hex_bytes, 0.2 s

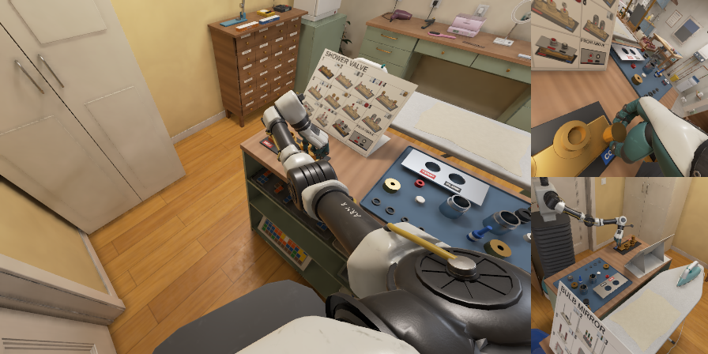R 182 574 586, 0 100 0, 96 0 -27, 27, tips 13 25 124, 24 67 126, 5 66 125, -10 43 56, -22 42 51. Base. Head -25 50. Camera 643, 0 77 63, 100 0 0

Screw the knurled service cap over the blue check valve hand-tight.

8027FB8037FF7FA878DF5800800800800800800800800800800800800800800800800800800800800
